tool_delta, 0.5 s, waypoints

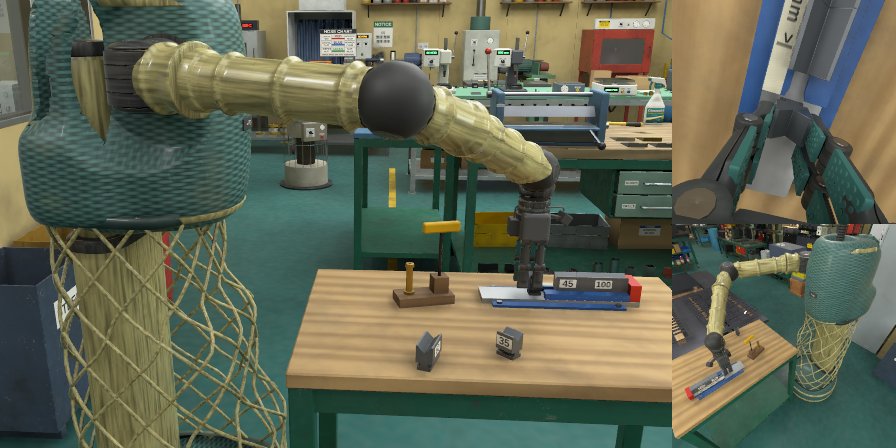R 406 512 1296, 0 100 0, -8 0 -100, 29. Base. Camera 563, 0 29 96, 100 1 0

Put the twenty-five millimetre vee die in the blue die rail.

R513501500500500500471 B500500500
